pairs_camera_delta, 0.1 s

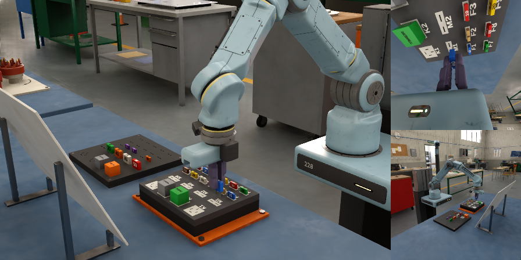R 47 102 1003, 2 94 35, 79 -23 56, 8. Base. Camera 537, -2 -94 -35

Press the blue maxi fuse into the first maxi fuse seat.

position x=-5 y=+8 z=-2 rotation rx=-0.2 ry=+0.0 rz=+0.1 grip=-8 | base forward=+0 left=+0 turn_left=+0.0
